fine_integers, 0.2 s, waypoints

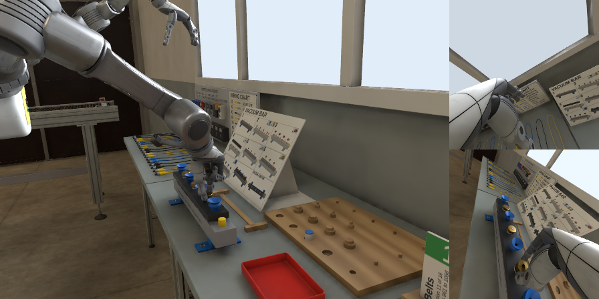R 475 -524 98, 1 0 -100, 78 62 1, 12, tips 15 31 134, 16 69 135, 7 48 68, -11 46 60. L 674 -30 506, 0 0 -100, -100 0 0, 104, tips 9 10 133, 25 -112 135, 6 -113 135, -11 -113 131. Camera 86 -1242 415, 51 82 -24, 84 -54 -5
47495,-52424,9819,13646,28219,76,1181,1527,3056,13410,1636,6871,13509,712,4843,6773,-1086,4629,6016,67366,-3014,50582,-22209,22210,43,10370,877,991,13309,2492,-11246,13485,649,-11256,13531,-1138,-11317,13131

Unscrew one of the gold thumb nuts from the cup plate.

47655,-52374,9792,13667,28257,41,0,1527,3952,13211,1736,6068,13309,707,4825,6800,-1082,4553,6071,67384,-2956,50572,-22217,22212,43,10370,877,991,13309,2492,-11246,13485,649,-11256,13531,-1138,-11317,13131
